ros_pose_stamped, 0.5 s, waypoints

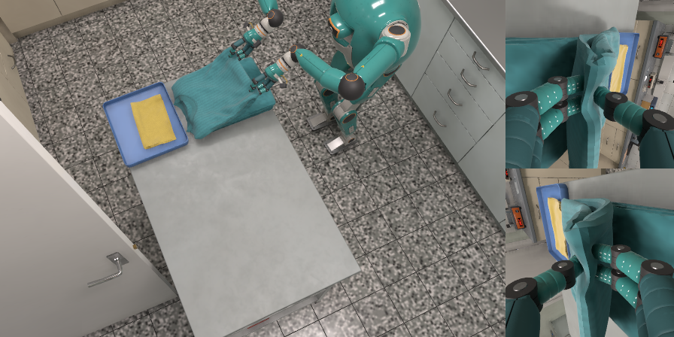R 603 -94 138, 82 1 -57, -57 0 -82, 3, tips 0 -11 144, 12 9 145, -12 9 145. L 600 100 142, 83 1 -56, 56 0 83, 3, tips 0 10 143, 12 -9 145, -12 -10 145. Base. Camera 1048 1080 1794, -16 -37 -92, -90 43 -1
right_pose: {position: {x: 0.6035, y: -0.0944, z: 0.1383}, orientation: {x: -0.628, y: 0.623, z: -0.328, w: 0.332}}
right_gripper: {position: 0.0026}
right_thumb: {thumb_x: 0.0000, thumb_y: -0.0107, thumb_z: 0.1438}
right_index: {index_x: 0.0115, index_y: 0.0086, index_z: 0.1446}
right_middle: {middle_x: -0.0115, middle_y: 0.0092, middle_z: 0.1447}
left_pose: {position: {x: 0.5998, y: 0.1003, z: 0.1416}, orientation: {x: 0.622, y: 0.627, z: 0.332, w: 0.330}}
left_gripper: {position: 0.0027}
left_thumb: {thumb_x: 0.0000, thumb_y: 0.0103, thumb_z: 0.1432}
left_index: {index_x: 0.0115, index_y: -0.0094, index_z: 0.1445}
left_middle: {middle_x: -0.0115, middle_y: -0.0097, middle_z: 0.1445}
base: {forward: 0.0000, left: 0.0000, turn_left: 0.000}

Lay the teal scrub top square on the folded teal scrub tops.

right_pose: {position: {x: 0.5707, y: -0.0933, z: 0.1039}, orientation: {x: -0.626, y: 0.622, z: -0.332, w: 0.335}}
right_gripper: {position: 0.0000}
right_thumb: {thumb_x: 0.0000, thumb_y: 0.0101, thumb_z: 0.1326}
right_index: {index_x: 0.0115, index_y: -0.0064, index_z: 0.1376}
right_middle: {middle_x: -0.0115, middle_y: -0.0048, middle_z: 0.1381}
left_pose: {position: {x: 0.5681, y: 0.1009, z: 0.1079}, orientation: {x: 0.622, y: 0.626, z: 0.334, w: 0.330}}
left_gripper: {position: 0.0004}
left_thumb: {thumb_x: 0.0000, thumb_y: -0.0085, thumb_z: 0.1328}
left_index: {index_x: 0.0115, index_y: 0.0053, index_z: 0.1378}
left_middle: {middle_x: -0.0115, middle_y: 0.0042, middle_z: 0.1380}
base: {forward: 0.0004, left: 0.0002, turn_left: 0.000}
